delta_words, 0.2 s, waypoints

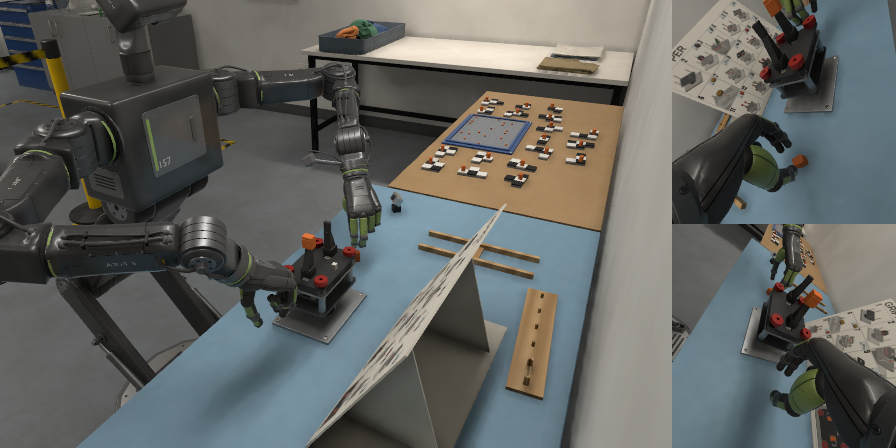R -126 569 684, 0 100 0, 75 0 67, 30, tips 15 24 124, 24 70 125, 6 69 125, -10 40 66, -21 39 60. L 34 610 1000, 1 100 0, -20 0 98, 27, tips 15 -26 124, 23 -68 125, 7 -67 125, -10 -40 66, -21 -39 60. Base. Camera 673, -1 50 87, 100 2 0

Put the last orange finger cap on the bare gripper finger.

R right 0 close 1t500500500i500500500m500500500r500500500l500500499 L left 1 down 18 open 1t500500500m500500500l500500500
